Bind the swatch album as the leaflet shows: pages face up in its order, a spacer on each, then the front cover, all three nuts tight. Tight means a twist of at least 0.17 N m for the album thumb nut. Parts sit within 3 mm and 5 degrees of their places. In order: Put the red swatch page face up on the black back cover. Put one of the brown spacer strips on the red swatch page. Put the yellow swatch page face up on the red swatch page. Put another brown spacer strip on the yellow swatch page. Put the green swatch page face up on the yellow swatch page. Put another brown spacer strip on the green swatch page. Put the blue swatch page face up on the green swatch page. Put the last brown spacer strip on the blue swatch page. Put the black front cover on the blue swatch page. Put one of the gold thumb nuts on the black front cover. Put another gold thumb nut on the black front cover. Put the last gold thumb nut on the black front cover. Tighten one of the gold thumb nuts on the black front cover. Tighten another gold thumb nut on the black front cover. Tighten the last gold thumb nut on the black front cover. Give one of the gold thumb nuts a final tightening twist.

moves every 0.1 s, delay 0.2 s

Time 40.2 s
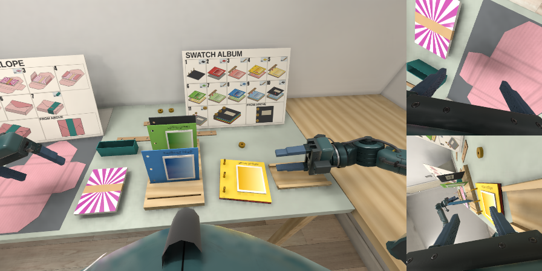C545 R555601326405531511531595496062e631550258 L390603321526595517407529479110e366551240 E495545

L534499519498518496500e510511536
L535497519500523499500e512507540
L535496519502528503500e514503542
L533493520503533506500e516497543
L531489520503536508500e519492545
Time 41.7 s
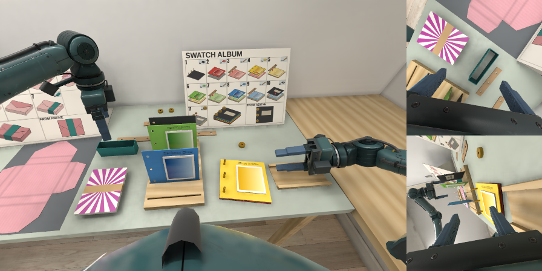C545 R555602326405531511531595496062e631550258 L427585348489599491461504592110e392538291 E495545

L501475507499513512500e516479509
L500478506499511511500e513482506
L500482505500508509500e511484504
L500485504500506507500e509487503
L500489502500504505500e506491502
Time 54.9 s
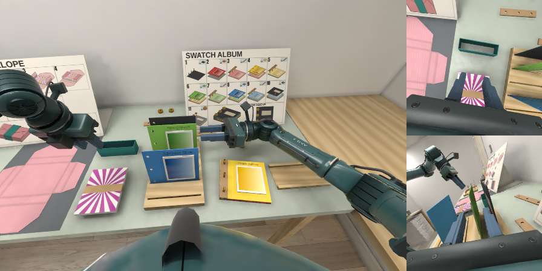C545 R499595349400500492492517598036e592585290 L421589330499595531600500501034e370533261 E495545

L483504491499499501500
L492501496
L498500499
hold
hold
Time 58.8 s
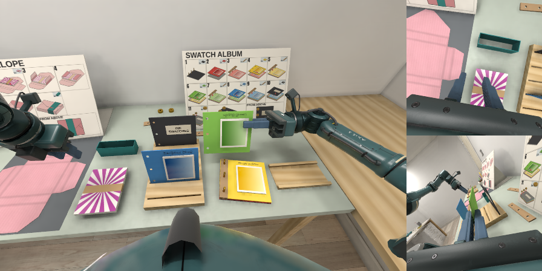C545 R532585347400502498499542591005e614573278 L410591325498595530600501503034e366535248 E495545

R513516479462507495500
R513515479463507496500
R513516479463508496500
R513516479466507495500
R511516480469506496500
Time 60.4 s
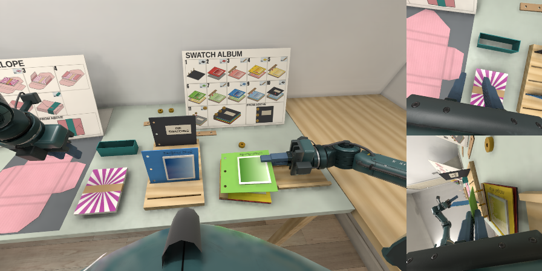C545 R545603328403522510521598498005e627559262 L410591325498595530600501503034e366535248 E495545

R500506501
R500505500
R500504500
R500502500
hold
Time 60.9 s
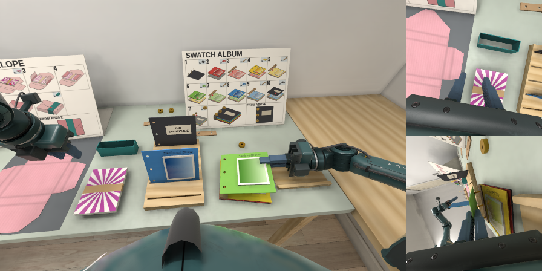C545 R544605328403521510521598497005e627561262 L410591325498595530600501503034e366535248 E495545

hold
hold
R499502500500500498500
R499504500500501496500
R499504499500500495500
R499504499500500495514
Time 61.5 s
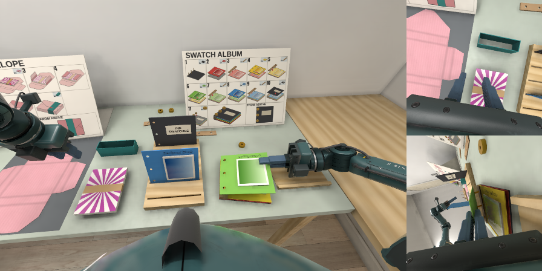C545 R544607328403523510523597497005e627560263 L410591325498595530600501503034e366535248 E495545

R499502500500500497510
R499501500
hold
R499500500500500500522
hold
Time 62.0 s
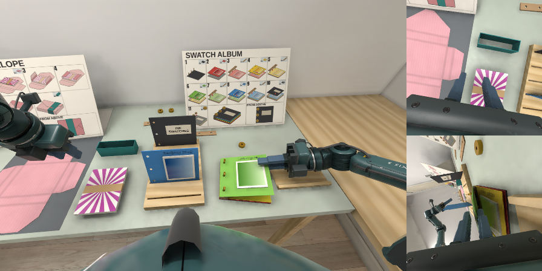C545 R544608328405528511528596497015e627560263 L410591325498595530600501503034e366535248 E495545

hold
hold
R500500500500500500516
hold
hold
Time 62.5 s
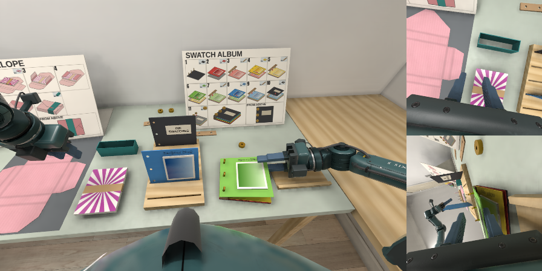C545 R544608328405528511528596497041e627560263 L410591325498595530600501503034e366535248 E495545

hold
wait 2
R504500499
R509500499
R516499499
R520495499500500500478
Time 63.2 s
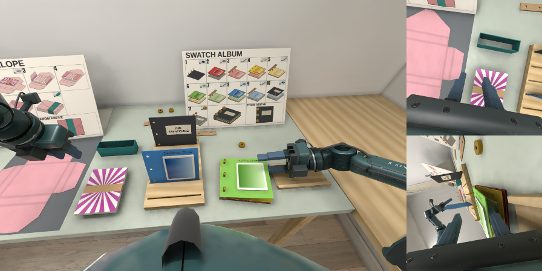C545 R545608328405528511528596497053e627560262 L410591325498595530600501503034e366535248 E495545

R520488500502499499500
R513482503505496497500
R493486514514491492500
R474496527524486486500e487512529
R461503536530482483500e478517543
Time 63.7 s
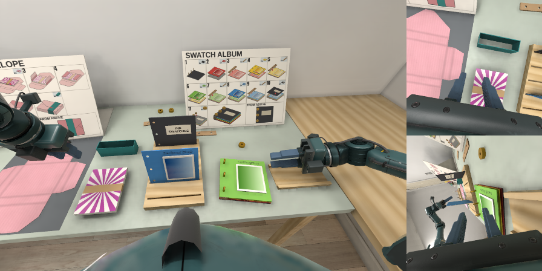C545 R551602330406532508533594507031e629555262 L410591325498595530600501503034e366535248 E495545

R458506538531481482500
R457506538531480482500
R457505538530479483500
R457505538528476483500
R456505538526474483500
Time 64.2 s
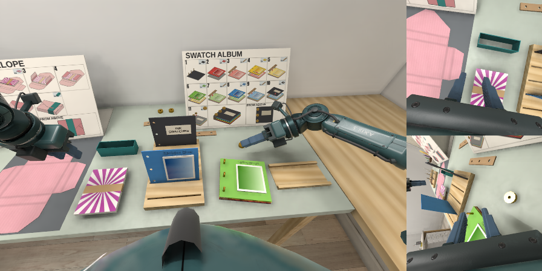C545 R530604349419558501544561566031e614563286 L410592325498595530600501503034e366535248 E495545

R457504538524472484500
R458504538523470484500
R461505537522471485500
R464507534520473486500
R475514523514481490500
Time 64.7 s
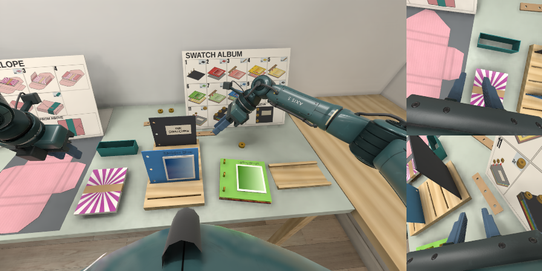C545 R508606370440580494511515598031e582560310 L410592325498595530600501503034e366535248 E495545

R485520513509489494500
R495520506504496498500
R499514501
R500507500
hold
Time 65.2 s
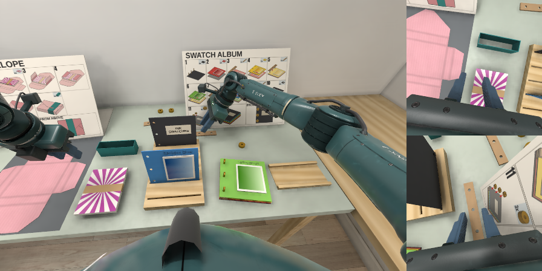C545 R501614377450587496492501600031e566558314 L410592325498595530600501503034e366535248 E495545

hold
hold
R501505498
R501510497
R501513497
R501511498
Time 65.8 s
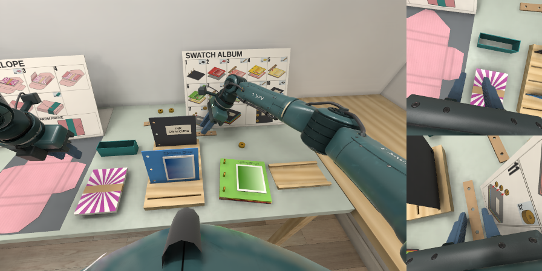C545 R501616376450586496492500600031e566559314 L410592325498595530600501503034e366535248 E495545

hold
R500502500
hold
R500500500499500500469
hold
hold
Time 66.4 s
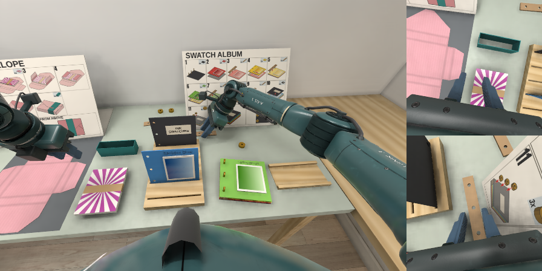C545 R501619376450586496492501600031e566562313 L410592325498595530600501503034e366535248 E495545

hold
hold
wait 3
R500492500
R502483499
R514476499
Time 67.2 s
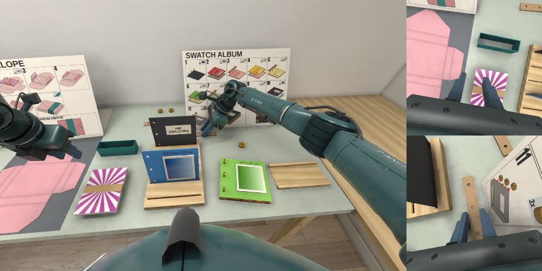C545 R501619376450586495492501600023e565561314 L410592325498595530600501503034e366535248 E495545

R528476499500501499500
R535480495500505499500
R533485488499511497500
R523491476497522494500
R512495466495531491500
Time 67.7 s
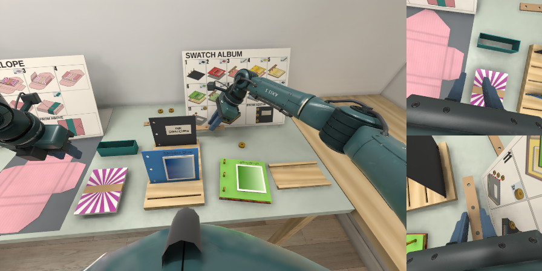C545 R510609374451587497496501600023e577557312 L410592325498595530600501503034e366535248 E495545

R503497459496535491500
R500496457497537492500
R499496457499539494500
R498497460500540496500
R497497461502541498500
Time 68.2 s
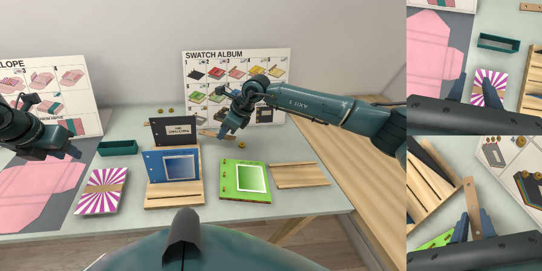C545 R517605355468593517553502585023e597552305 L410592325498595530600501503034e366535248 E495545

R497497460505543500500
R498496457507544501500
R500497453508543503500
R503498453509538504500
R504504462508529503500e479514507
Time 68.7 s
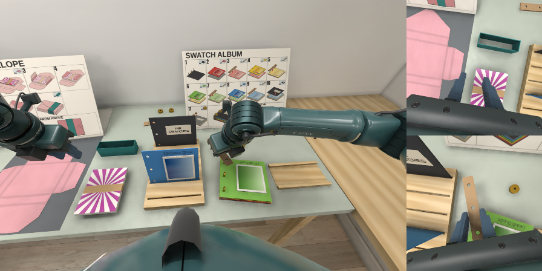C545 R515604333491591540596498526023e593556306 L410592325498595530600501503034e366535248 E495545

R502509477505517502500e484505506
R501511490502508501500e491499504
R500509497500503500500e496496503
hold
hold
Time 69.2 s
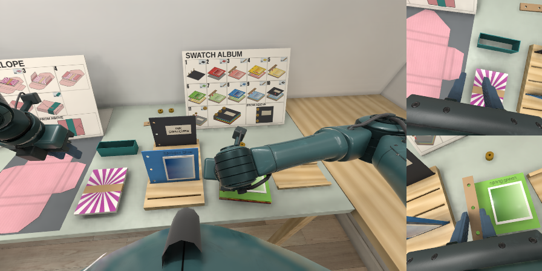C545 R516607319504586551599501490023e587559308 L410592325498595530600501503034e366535248 E495545

hold
hold
R501502501
R502504501500499500500
R502506501
R501507501
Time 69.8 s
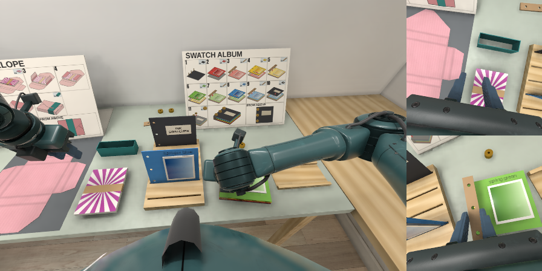C545 R516608319504586550599501490023e587559308 L410592325498595530600501503034e366535248 E495545

R500507501500500499500
R500505500
R500503500
hold
hold
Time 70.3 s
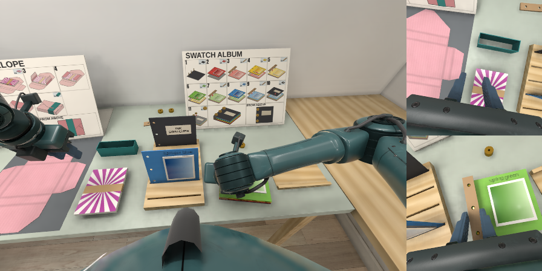C545 R516611319505586550600500491023e587560308 L410592325498595530600501503034e366535248 E495545

hold
R501503500
R501506500
R501509500
R500510499500500500515
R501510499500500500511
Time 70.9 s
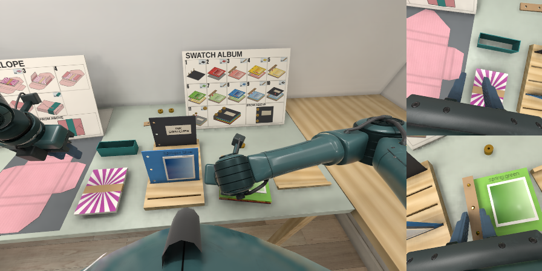C545 R517612319505586550600500491023e587560308 L410592325498595530600501503034e366535248 E495545

hold
R500500500
hold
hold
hold
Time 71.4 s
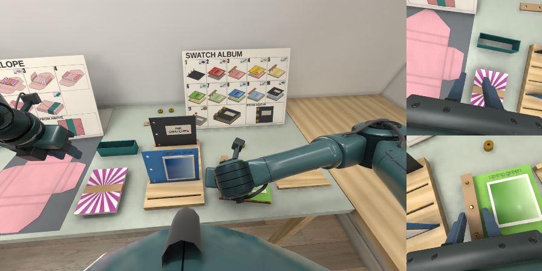C545 R517615319505586551600500491034e587562307 L410592325498595530600501503034e366535248 E495545

R500498500
R499496500
R499494501500501500500
R499494500
R499496500
R500498500
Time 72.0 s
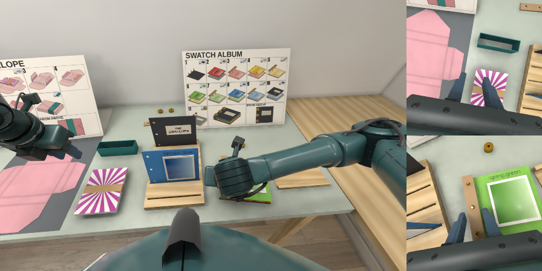C545 R517613319505586550599500490034e587561307 L410592325498595530600501503034e366535248 E495545

hold
R500500500500500500466
hold
hold
hold
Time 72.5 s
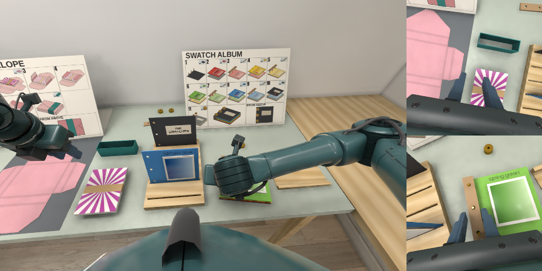C545 R516612319505586551599500490025e587561308 L410592325498595530600501503034e366535248 E495545

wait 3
R500501499499500500514
R500501499499500500511
R500500500500500500500
hold
hold
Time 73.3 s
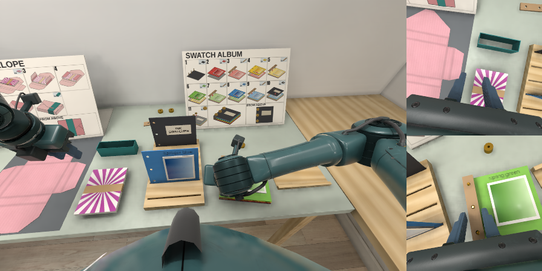C545 R516613319505587550599500490034e587561307 L410592325498595530600501503034e366535248 E495545

hold
R500498500
R501496499
R501494499
R500493500
hold
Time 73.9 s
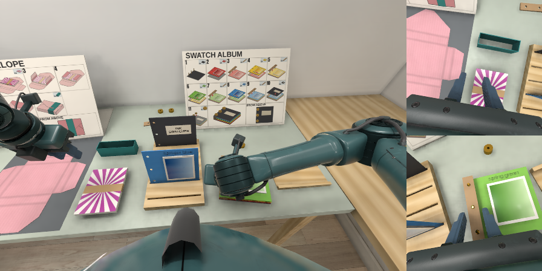C545 R517611319505586550599500490034e587561308 L410592325498595530600501503034e366535248 E495545

R500498500
hold
R500500500500501500466
hold
R500500500500500500500
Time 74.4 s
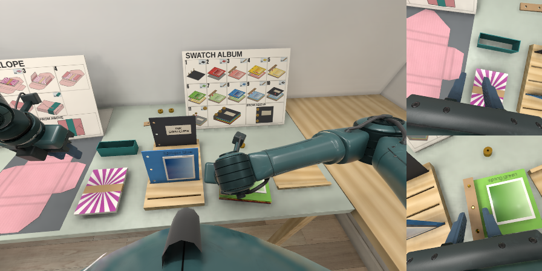C545 R517610319505586550599500490033e587560308 L410592325498595530600501503034e366535248 E495545

hold
hold
hold
hold
hold
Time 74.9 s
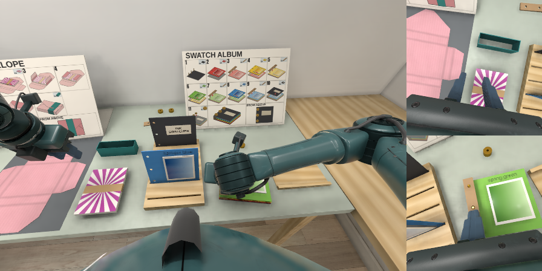C545 R517610319505586550599500489000e587560308 L410592325498595530600501503034e366535248 E495545

hold
R500500499500500500534
hold
hold
hold
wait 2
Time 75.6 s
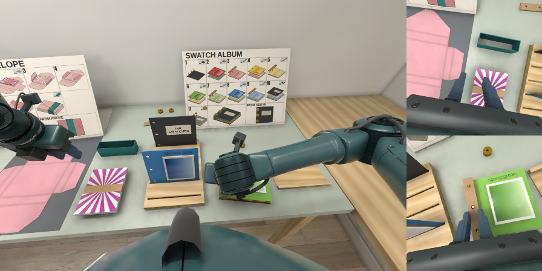C545 R517610319505586550599500489024e587560308 L410592325498595530600501503034e366535248 E495545

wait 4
R499501501
R499503501
R499505501
R500506501500501501500
R500506501
